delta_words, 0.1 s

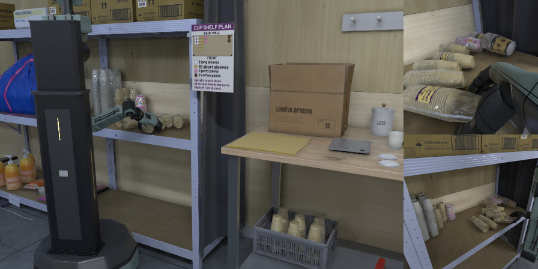R -326 455 2119, -20 71 68, 96 0 27, 77, tips 20 8 149, 27 104 150, 5 104 150, -16 105 145. Base. Camera 1326, 0 23 97, 100 1 0

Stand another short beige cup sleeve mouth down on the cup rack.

R right 0 close 10t500505500i500494500m500495500r500496500 B500500500
